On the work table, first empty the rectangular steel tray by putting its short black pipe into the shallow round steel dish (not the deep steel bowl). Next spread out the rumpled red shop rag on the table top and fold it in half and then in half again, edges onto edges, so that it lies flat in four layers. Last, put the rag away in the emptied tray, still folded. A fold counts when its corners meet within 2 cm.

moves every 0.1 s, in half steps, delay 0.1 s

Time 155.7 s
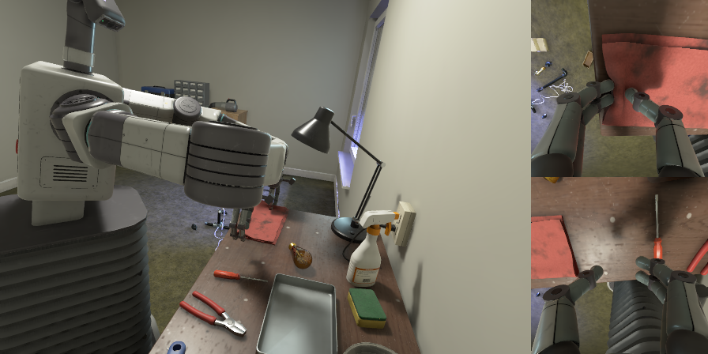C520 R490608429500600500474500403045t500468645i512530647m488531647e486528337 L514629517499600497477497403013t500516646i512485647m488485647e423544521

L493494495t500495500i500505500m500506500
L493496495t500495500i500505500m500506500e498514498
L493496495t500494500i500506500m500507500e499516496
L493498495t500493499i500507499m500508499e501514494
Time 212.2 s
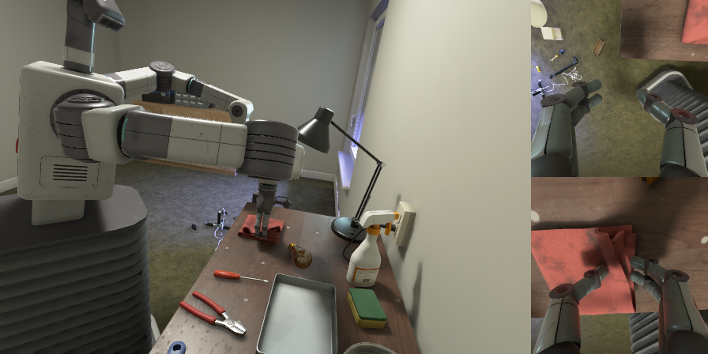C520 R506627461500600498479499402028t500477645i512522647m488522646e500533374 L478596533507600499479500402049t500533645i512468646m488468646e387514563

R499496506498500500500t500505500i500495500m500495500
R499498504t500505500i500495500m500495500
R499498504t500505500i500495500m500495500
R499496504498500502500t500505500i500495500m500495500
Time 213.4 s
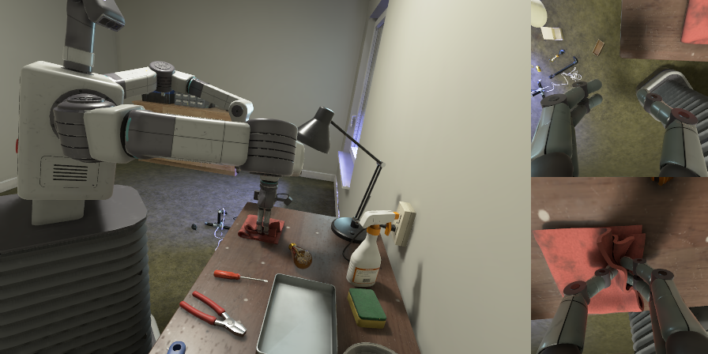C520 R507626464500600495479495402002t500490647i512509648m488509647e500533379 L478596533507600499479500402049t500533645i512468646m488468646e387514563

R499498504i500496498m500493499
Rt500511496i500491496m500493497
Rt500523489i500483491m500485492
Rt500531481i500475486m500477487
R498498500498500500500t500533479i500473485m500475486
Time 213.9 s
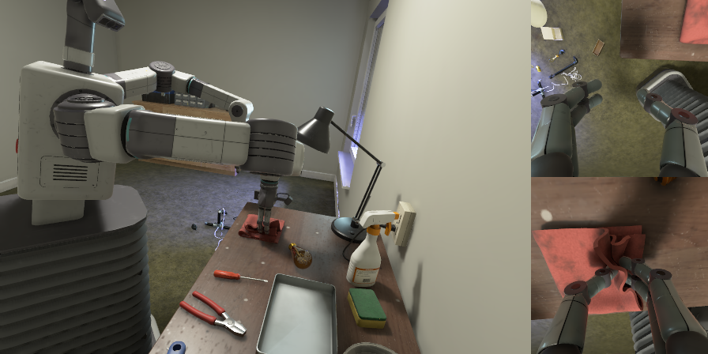C520 R507626465500600496479496402000t500490647i512507648m488507648e500533380 L478596533507600499479500402049t500533645i512468646m488468646e387514563

Rt500532480
hold
Rm500477487
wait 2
R498494500503500496500
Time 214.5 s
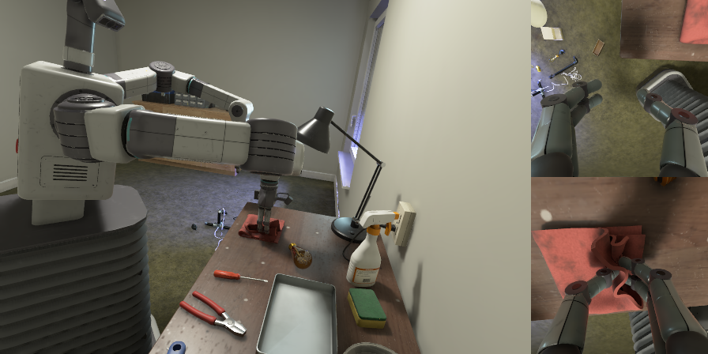C520 R507626465500600495479495402000t500492646i512507648m488506647e500533380 L478596533507600499479500402049t500533645i512468646m488468646e387514563

R498486502504500490500
R497476506503500482500
R494464511501500472500e499464516
R494458521498500465500e499456538
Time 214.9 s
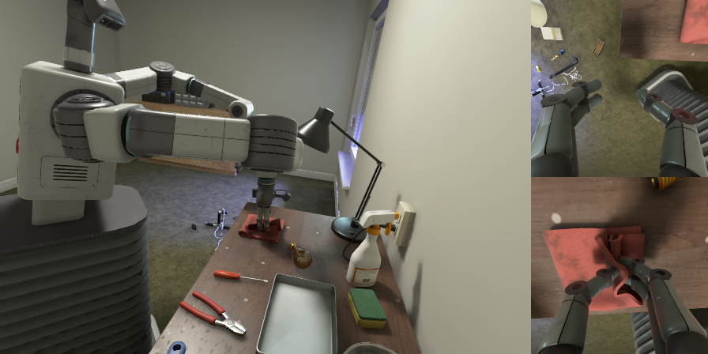C520 R507623466509600497479498402000t500492646i512507648m488506647e500531380 L478596533507600499479500402049t500533645i512468646m488468646e387514563

R496454534496500463500
R500458547494500466500t500531480
R506458562493500470500
R509468566494500477500
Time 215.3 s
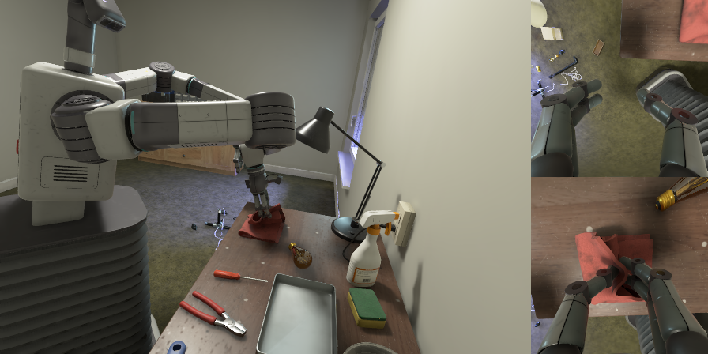C520 R508614475535594493479501402000t500492646i512507648m488506647e499521394 L478596533507600499479500402049t500533645i512468646m488468646e387514563

R510476571497498483500
R508484558498500489500
R505490539499500494500
R503494521
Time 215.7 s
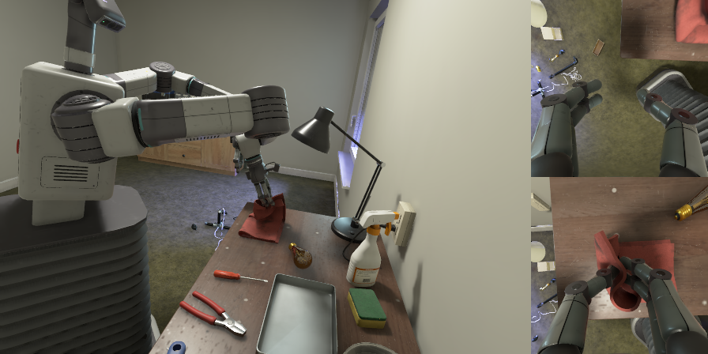C520 R510611487542590491479500402000t500492646i512507648m488506647e497520405 L478596534507600498479500402049t500533645i512468646m488468646e387515563

R501496506
hold
hold
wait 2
R499498504 L501498508
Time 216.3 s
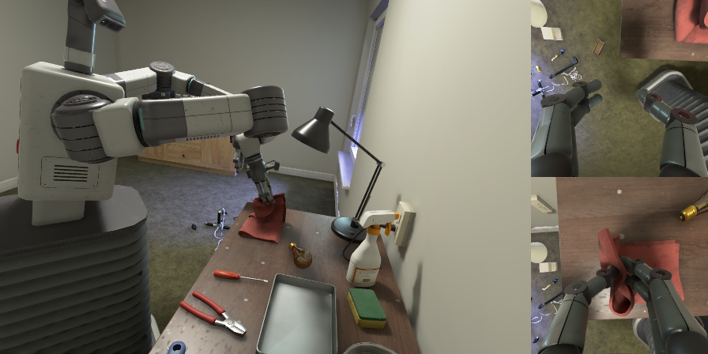C520 R511610489543590491479501402000t500492646i512507648m488506647e496521408 L478596534507600498479500402049t500533645i512468646m488468646e387514563

R502502514 L501500520
R505506527 L503502539e502506500
R508508538 L507504554
R508512546 L508504562
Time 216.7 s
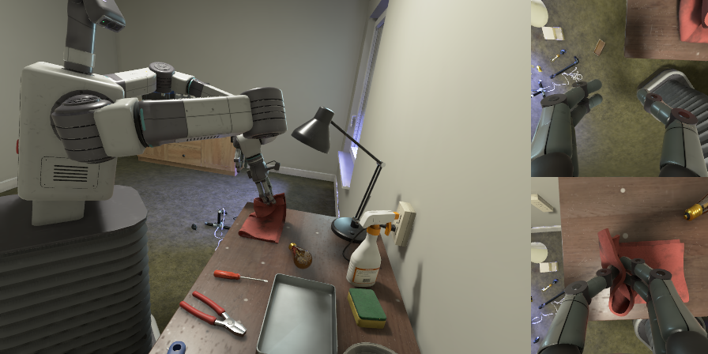C520 R512611493543590491479500402000t500492646i512507648m488506647e495522412 L479596539507600499479500402049t500533645i512468646m488468646e386515564

R506520548 L506506562
R506524546502500502500 L506504558
R508526538 L506502548
R507528530503498505500 L505500531
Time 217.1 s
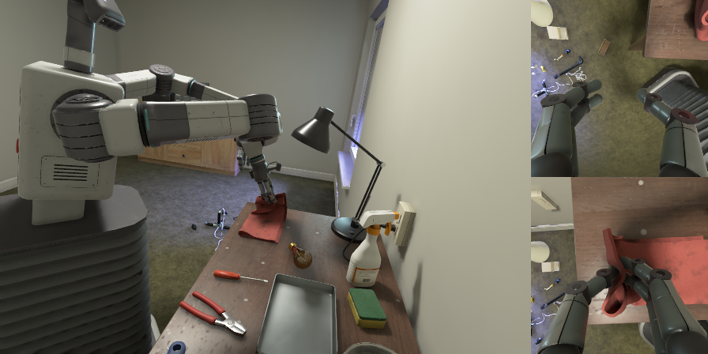C520 R513616502542590491479500402000t500492646i512507648m488506647e492527420 L481598551507600498479500402049t500533645i512468646m488468646e385518565

R504526523503498505500 L502498514
R504518513 L499498504
R501510506502500502500
R500504502 L498496498
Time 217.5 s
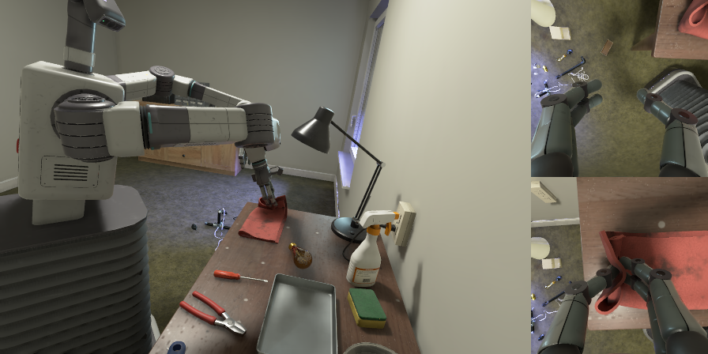C520 R515621507540592492479501402000t500492646i512507648m488506647e490532424 L482598556507600498479500402049t500533645i512468646m488468646e385519565

hold
hold
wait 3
R501496496 L501498496
hold
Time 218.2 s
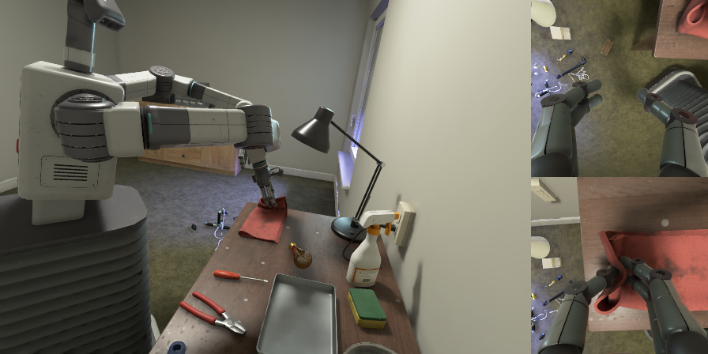C520 R515622508539592492479501402000t500492646i512507648m488506647e490533425 L481598556507600498479500402049t500533645i512468646m488468646e385519565

L499496496
L499496496
hold
Rt500530481
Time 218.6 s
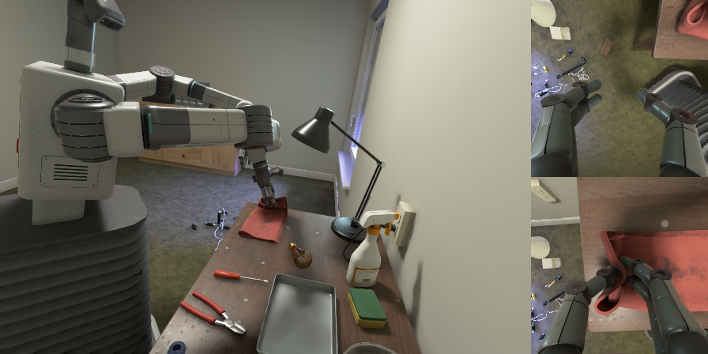C520 R515622508539592492479501402000t500492646i512507648m488506647e490532424 L482598555507600498479500402049t500533645i512468646m488468646e386519565

Rt500520488i500484491m500487492
Rt500498496i500504497m500506498
Rt500483499i500517499m500519500
Rt500480500i500519499m500521500
Rt500482501i500518500m500518501
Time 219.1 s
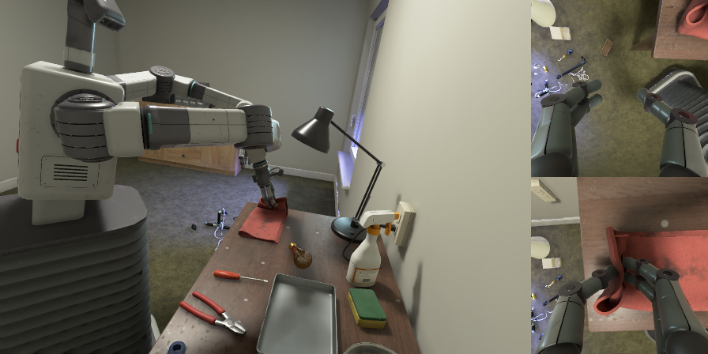C520 R515622508539592492479501402015t500484645i512515646m488515646e490532424 L482599555507600498479500402049t500533645i512468646m488468646e386519565

Rt500493500i500508500m500507500
Rt500499500i500502500
Rm500499500
hold
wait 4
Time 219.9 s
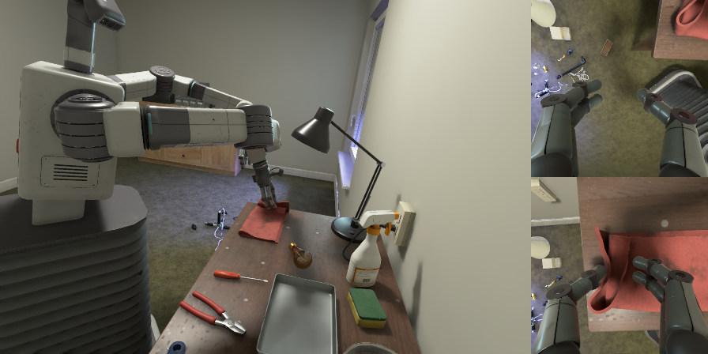C520 R515622508539592492479501402036t500473645i512527646m488526646e490532424 L482599555507600498479500402049t500533645i512468646m488468646e386519565

R500498502
R501500506
R502502511500500502500
R504502513
R506502515
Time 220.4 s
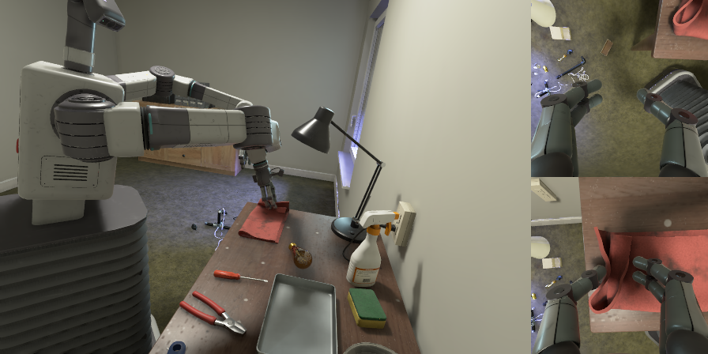C520 R515623510538592492479500402036t500473645i512527646m488526646e489534427 L482598555507600498479500402049t500533645i512468646m488468646e386519565

R505504517502500500500
R505504517 L498496498
R505502519
R506498521
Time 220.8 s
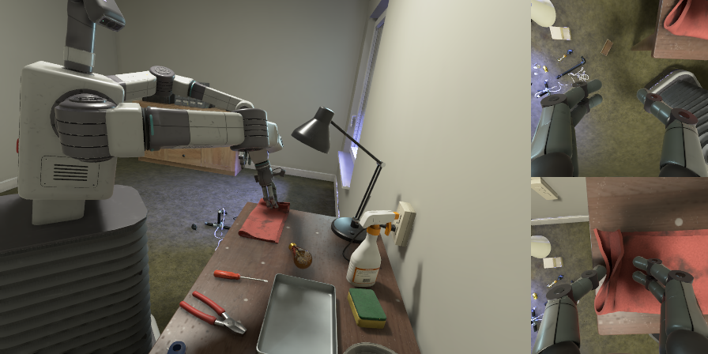C520 R517624513538592492479501402036t500473645i512527646m488526646e487536429 L482599555507600498479500402049t500533645i512468646m488468646e386519565

R506498521500500500500
R506498523
R508498524
R506494521
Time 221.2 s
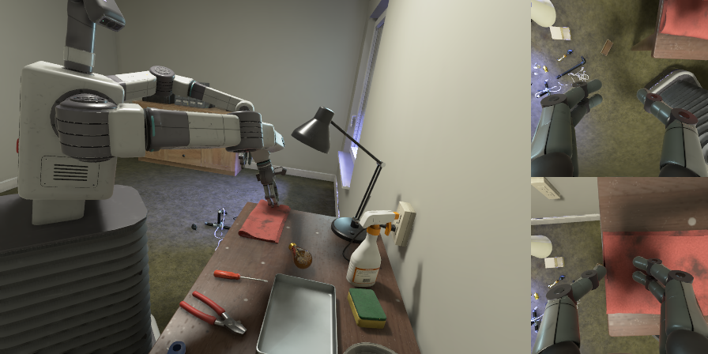C520 R518625518537592492479500402036t500473645i512526646m488526646e484538435 L482598555507600498479500402049t500533645i512468646m488468646e386519565

R502484513
R496474501500500498500
R488464490501500496500
R483460483501500496500
